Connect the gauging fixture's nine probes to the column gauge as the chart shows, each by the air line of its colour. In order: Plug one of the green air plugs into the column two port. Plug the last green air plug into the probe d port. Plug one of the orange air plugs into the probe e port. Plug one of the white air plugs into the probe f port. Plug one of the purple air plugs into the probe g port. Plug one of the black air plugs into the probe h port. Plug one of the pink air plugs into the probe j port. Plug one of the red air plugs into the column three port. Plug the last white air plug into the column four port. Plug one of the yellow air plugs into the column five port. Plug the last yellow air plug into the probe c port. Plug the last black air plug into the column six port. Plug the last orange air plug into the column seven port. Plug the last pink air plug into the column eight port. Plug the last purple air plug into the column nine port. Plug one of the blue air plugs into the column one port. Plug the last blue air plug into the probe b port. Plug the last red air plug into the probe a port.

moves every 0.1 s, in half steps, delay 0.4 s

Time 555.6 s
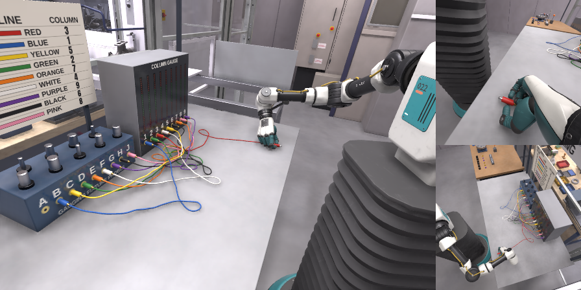C529 R577629482545587480461500408008t518531606i518563608m506544575r490540566l478539559e634567492

R502498496t500502499i501497499m500500499r500500499
R501494498t500507496i501492496m500500497r500500497l501501498
R501484498t501512494i502489494
R501466498t500509496i501492496m500500497r500500497l501501497
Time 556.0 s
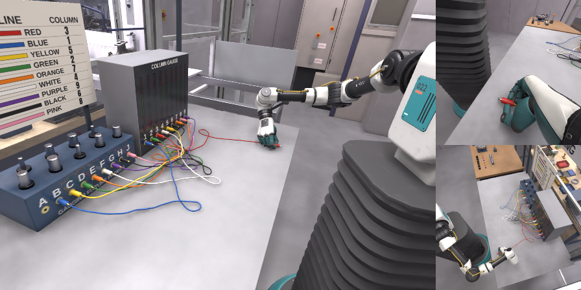C529 R576629482545587480461500408003t518533606i518559608m506544575r490540566l478539559e634567493

R501450498t500504498i501495498m500500497r500500497
R502440496m500500497r500500497l500500498
R502444496m500500497r500500497l500500498
R501462498m500500497r500500497l500500498
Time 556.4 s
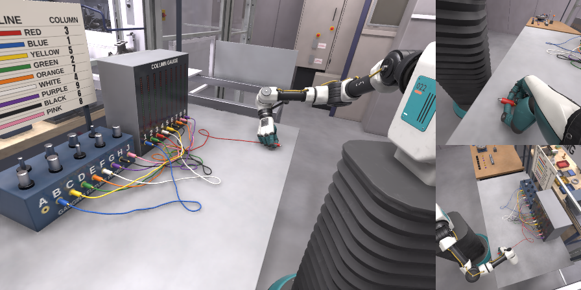C529 R577627482546587480461500408001t518534605i519557607m506544572r490541564l479540557e634566493

R501484498
Rm500500497r500501497l500501498
hold
Rm500500497l500501498
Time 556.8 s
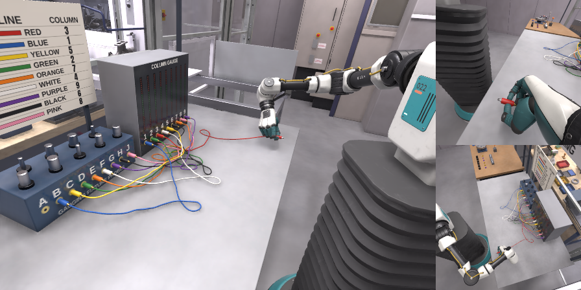C529 R577617482546587481461500408001t518534606i519557608m506544568r490540560l479540555e636555498

hold
Rm500501498r499501499l500501499
R500498500
hold
hold
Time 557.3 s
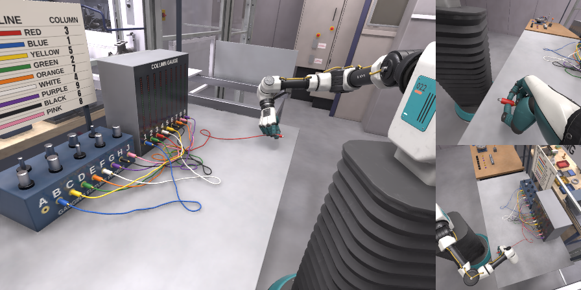C529 R577616482546587480461500408001t518534606i519557608m506544564r490541557l478541552e636554499

hold
R490482504500504500500
R480468511500508500500
R472464516500518500500
R469472518500528500500
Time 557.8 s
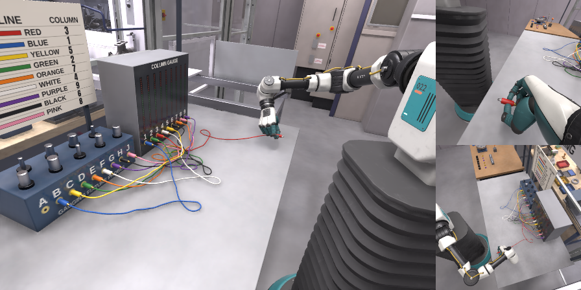C529 R576617482546587480461500408002t518534606i519557608m506545563r490542556l478542551e636554499

R466476520501536498500
R465478522500536500500
R462478523502536501500
R462480525502536501500
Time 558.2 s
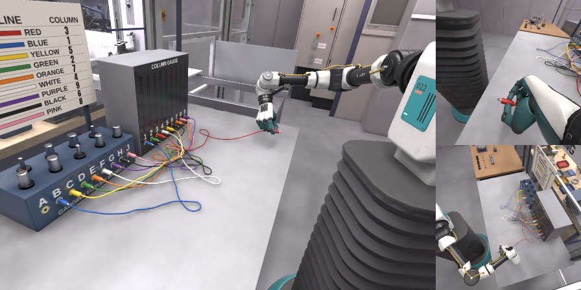C529 R572612484544587476453499412002t518534606i519557608m506545563r490542556l478542551e634552499

R460480525500538500500
R462480523500538500500
R464480520500536500500
R466482520502534501500
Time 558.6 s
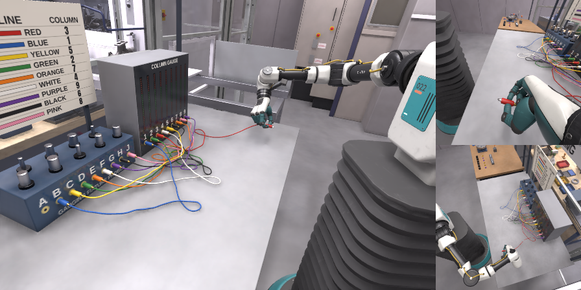C529 R565608489537587467433500426002t518534606i519557608m506545563r490542556l478542551e634547501

R468484519500524500500
R472484516500512500500
R482488508
hold
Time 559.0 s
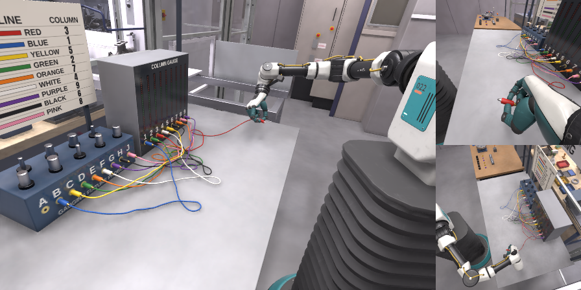C529 R557605494528587458417500444002t518534606i519557608m506545563r490542556l478542551e634543502

R501496498502500501500
hold
hold
hold
